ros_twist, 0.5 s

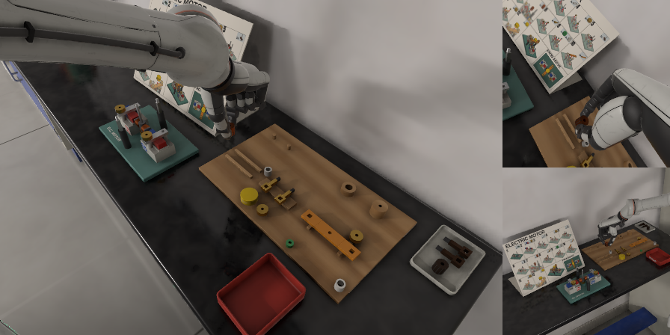R 686 -59 146, 4 0 -100, 99 15 4, 4, tips 21 48 176, 23 84 178, 9 64 89, -14 60 80, -31 59 72. Base. Camera 216 -368 606, 60 33 -73, 47 -88 -1

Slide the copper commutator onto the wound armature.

twist: {linear: {x: -0.013, y: 0.267, z: 0.069}, angular: {x: 0.00, y: 0.00, z: 0.00}}
gripper: {position: 0.000}
thumb: {thumb_x: 0.000, thumb_y: 0.000, thumb_z: 0.000}
index: {index_x: 0.000, index_y: 0.000, index_z: 0.000}
middle: {middle_x: 0.000, middle_y: 0.000, middle_z: 0.000}
ring: {ring_x: 0.000, ring_y: 0.000, ring_z: 0.000}
little: {little_x: 0.000, little_y: 0.000, little_z: 0.000}
cmd_vel: {linear: {x: 0.000, y: 0.000}, angular: {z: 0.000}}
